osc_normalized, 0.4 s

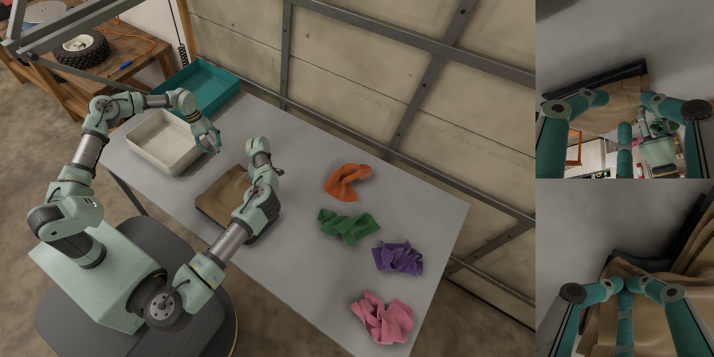R 620 -63 873, 0 -1 -100, -98 19 0, 6, tips 0 -11 146, 9 6 146, -10 6 147. L 610 166 965, -1 -50 -87, 99 13 -8, 41, tips 0 29 147, 25 -14 147, -25 -14 147. Base. Camera 66 -499 1959, 46 33 -83, 58 -82 0

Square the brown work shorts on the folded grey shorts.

[0.027, -0.026, 0.001, 0.000, 0.000, 0.000, 0.90, 0.000, -0.006, 0.004, 0.007, -0.004, 0.000, 0.000, 0.000, 0.000, 0.000, 0.000, 0.000, 0.000, 0.000, 0.000, 0.42, 0.000, 0.000, 0.000, 0.000, 0.000, 0.000, 0.000, 0.000, 0.000, 0.000, 0.000, 0.000]
